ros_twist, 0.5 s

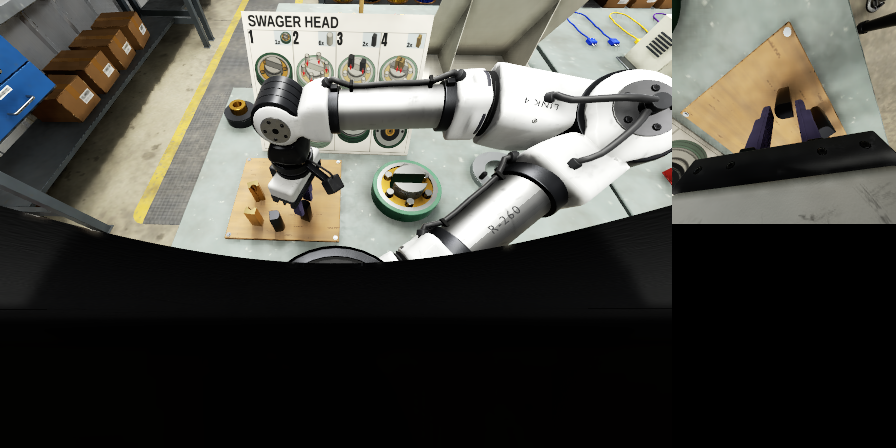R 499 72 62, 0 0 -100, -92 38 0, 32. Base. Head 0 63. Camera 233 0 482, 45 0 -89, 0 -100 0

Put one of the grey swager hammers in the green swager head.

twist: {linear: {x: 0.000, y: 0.000, z: -0.022}, angular: {x: 0.00, y: 0.00, z: 0.00}}
gripper: {position: 0.024}
cmd_vel: {linear: {x: 0.000, y: 0.000}, angular: {z: 0.000}}
head: {pan: 0.00, tilt: 0.00}
